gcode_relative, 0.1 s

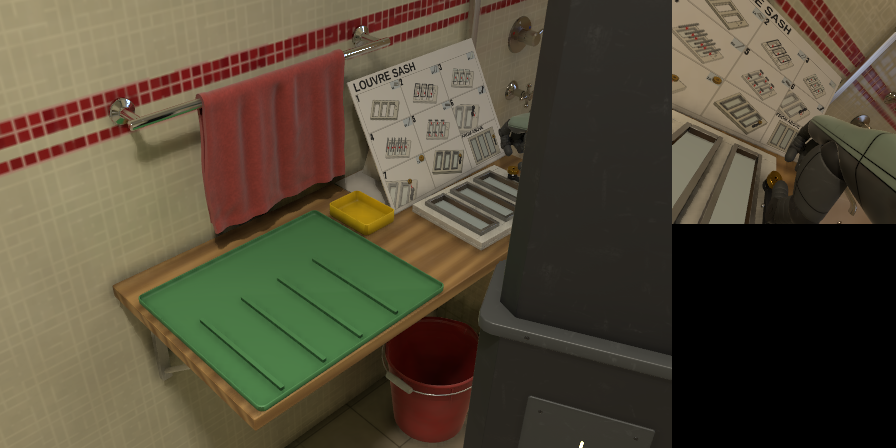R 724 215 62, 18 16 -97, 67 70 24, 20, tips 22 28 129, 23 83 131, 8 52 89, -14 48 79. Base. Camera -752 54 832, 77 32 -55, 38 -93 0

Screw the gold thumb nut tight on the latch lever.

G91 G1 X-4.4 Y1.6 Z2.5 A2.0 B-2.3 C-1.9 S19.6
